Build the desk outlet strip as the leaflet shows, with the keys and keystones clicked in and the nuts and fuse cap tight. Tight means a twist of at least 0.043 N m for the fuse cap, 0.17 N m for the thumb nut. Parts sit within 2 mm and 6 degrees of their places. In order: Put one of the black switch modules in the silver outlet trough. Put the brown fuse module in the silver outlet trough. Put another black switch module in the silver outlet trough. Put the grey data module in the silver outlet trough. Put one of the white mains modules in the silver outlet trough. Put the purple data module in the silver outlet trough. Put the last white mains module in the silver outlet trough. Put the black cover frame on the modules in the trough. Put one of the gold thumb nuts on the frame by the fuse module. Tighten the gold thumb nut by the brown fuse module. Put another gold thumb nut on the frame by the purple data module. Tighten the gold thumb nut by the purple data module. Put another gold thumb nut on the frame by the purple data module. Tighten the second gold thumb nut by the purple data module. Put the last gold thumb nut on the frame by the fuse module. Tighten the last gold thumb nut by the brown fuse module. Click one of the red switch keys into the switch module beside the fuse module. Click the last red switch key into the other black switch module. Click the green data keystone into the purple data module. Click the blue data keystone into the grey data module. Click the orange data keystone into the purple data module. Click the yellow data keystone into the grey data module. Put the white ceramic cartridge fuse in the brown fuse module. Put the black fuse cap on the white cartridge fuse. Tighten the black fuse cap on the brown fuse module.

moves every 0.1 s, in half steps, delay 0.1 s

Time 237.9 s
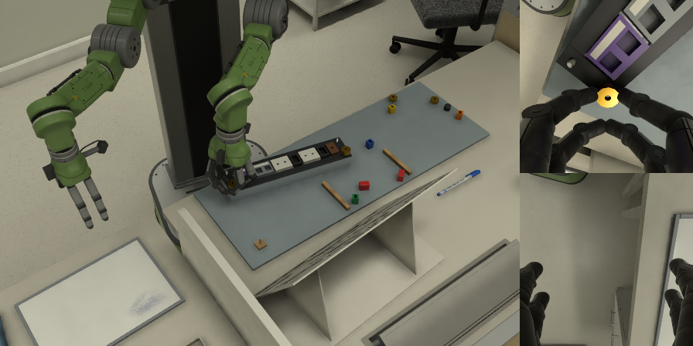C548 R394757468500600500560500420126t518426647i518574647m482574647r482426647e412706542 L476764482492599490577500436017t518518646i518485646m482494643r482505643e500702563

L492498517500626502500t500497499i500505499m500503499r500497499
L496498516500608502500t500501500i500499500m500500499r500501500
L499500506500526500500i500499500m500499500r500501500
L501500494500438500500t500501499i500499499m500499499r500501499
Re500498498 L507500489500388500500e499502512
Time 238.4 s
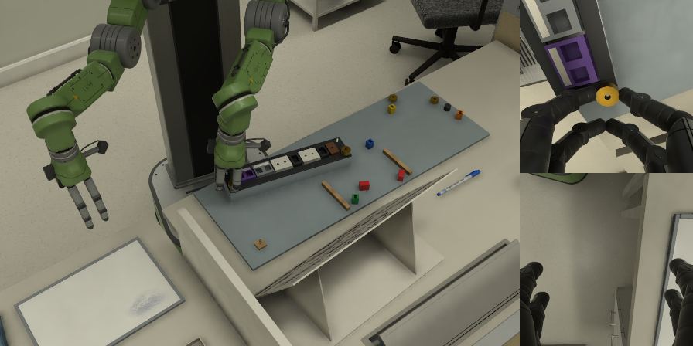C548 R394758468500600500560500420126t518426647i518574647m482574647r482426647e412706542 L475764484487599498521500402021t519519646i518482646m482492644r482507644e500703562

L511498488500376500500e498500510
L514498491500374500500
L514498493498374500500t500501501i500501500m500495503r500504503
L515500497498374500500t500496499i500509497m500503500r500498500
L515498499498392500500t500491497i500516494m500510496r500489496
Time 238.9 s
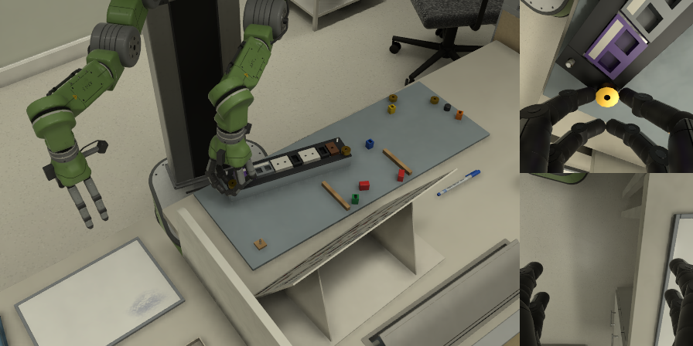C548 R394758468500600500559500420126t518426647i518574647m482574647r482426647e412705542 L478764481496599487596500473022t519520646i518482646m482490644r482509644e499702564

L506498501500474500500t500488496i500518493m500515494r500485493
L493498503500562500500t500489496i500518493r500487494
L487498503500614500500i500518493m500512495
L486498507500626500500t499489496
L488498510500630500500r500488494
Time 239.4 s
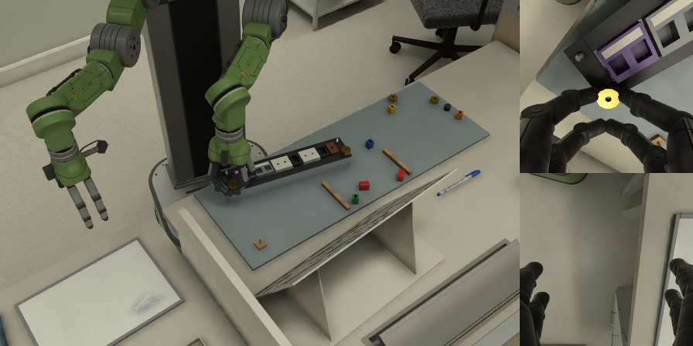C548 R394757468500600500559500420126t518426647i518574647m482574647r482426647e412705542 L478764481496599488594500466017t519518645i518485645m482494643r482505643e499702564

L489498512502628502500t500492497i500513495m500509496r500491496
L491498514502628502500t500497499i500505499m500503499r500497499
L493498515500612502500t500501500i500499500m500499500r500501500
L497498505500530502500t500501500i500499500m500499500r500501500
L499498494500440502500t500501500
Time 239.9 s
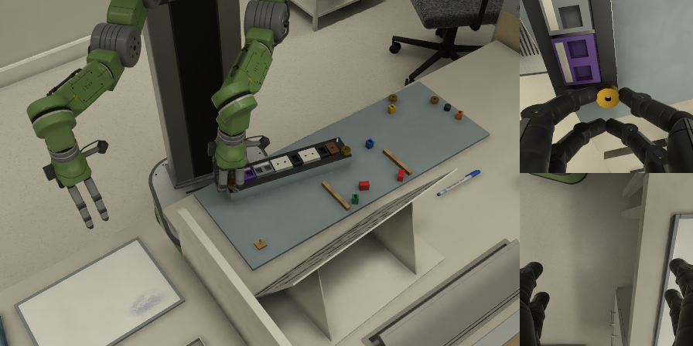C548 R394758468500600500560500420126t518426647i518574647m482574647r482426647e412705542 L475764485487599499510500401021t519520645i518483646m482493644r482507644e500704561

L505498489498390500500
L511498488498378500500
L514498491500374500500
L516500493500374500500t500503502i500498501m500492503r500508503
L515498495498376500500t500498500i500506499m500501500r500498500
